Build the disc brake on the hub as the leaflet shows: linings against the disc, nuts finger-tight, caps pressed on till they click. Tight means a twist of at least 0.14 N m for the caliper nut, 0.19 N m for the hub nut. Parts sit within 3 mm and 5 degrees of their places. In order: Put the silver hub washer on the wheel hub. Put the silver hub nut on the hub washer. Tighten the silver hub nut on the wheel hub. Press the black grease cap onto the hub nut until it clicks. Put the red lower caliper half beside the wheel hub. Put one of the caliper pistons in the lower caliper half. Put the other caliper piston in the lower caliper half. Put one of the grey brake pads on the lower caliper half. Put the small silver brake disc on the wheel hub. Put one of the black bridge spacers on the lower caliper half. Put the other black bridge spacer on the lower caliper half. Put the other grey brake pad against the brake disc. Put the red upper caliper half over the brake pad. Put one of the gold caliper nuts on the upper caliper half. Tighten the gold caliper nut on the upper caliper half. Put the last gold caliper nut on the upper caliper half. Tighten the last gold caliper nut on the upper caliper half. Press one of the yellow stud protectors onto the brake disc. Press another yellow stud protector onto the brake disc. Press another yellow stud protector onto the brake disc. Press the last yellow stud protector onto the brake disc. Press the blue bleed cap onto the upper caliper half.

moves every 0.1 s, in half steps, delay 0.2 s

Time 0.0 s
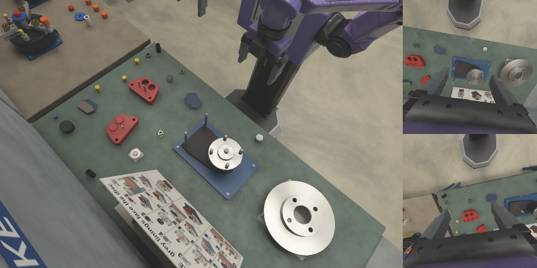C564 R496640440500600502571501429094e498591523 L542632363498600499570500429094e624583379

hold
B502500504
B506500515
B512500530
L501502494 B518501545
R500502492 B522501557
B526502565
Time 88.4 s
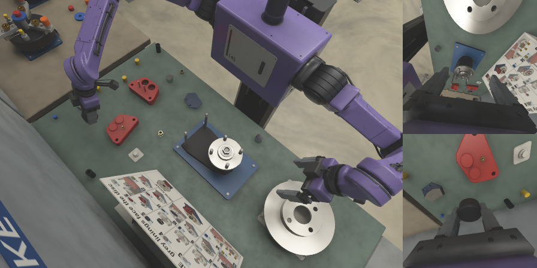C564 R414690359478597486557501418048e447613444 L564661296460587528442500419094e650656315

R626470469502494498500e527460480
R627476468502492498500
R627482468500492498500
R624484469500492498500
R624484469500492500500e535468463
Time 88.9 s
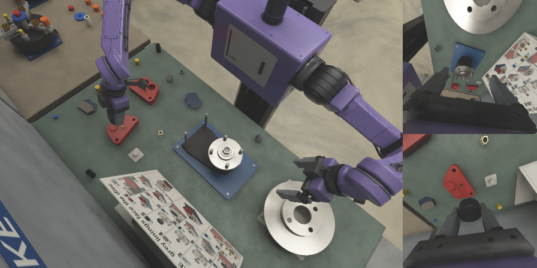C564 R440683352479597486561502421048e453605440 L564661296460587528442500419094e650656315

R622482469500492500500e536470459
R622482469500492500500e539472458
R621482466500492498500e543474455
R623484467500492498500e548476454
R625484467500492500500e552476452
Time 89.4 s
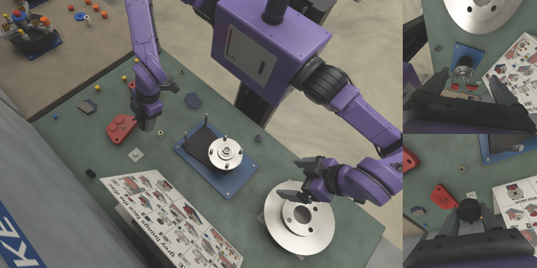C564 R465679346480597485565502424048e461598432 L564661296460587528442500419094e650656315

R626482469500492500500e554478451
R628482470500492500500e558480452
R628482470498492498500e561482450
R628484470498492498500e563486451
R627488468e567492448
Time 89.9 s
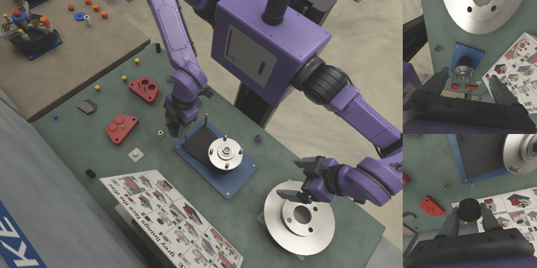C564 R492676339481597484569502428048e473594421 L564661296460587528442500419094e650656315

R625494467500494500500e570498444
R621504466e572504445
R616512469500496500500e572510447
R599522471
R577526477
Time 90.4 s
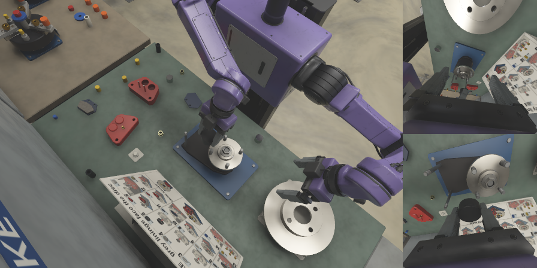C564 R517675332481597484572502430048e488593409 L564661296460587528442500419094e650656315

R549530485
R527528492
R511524496
R502516498
hold
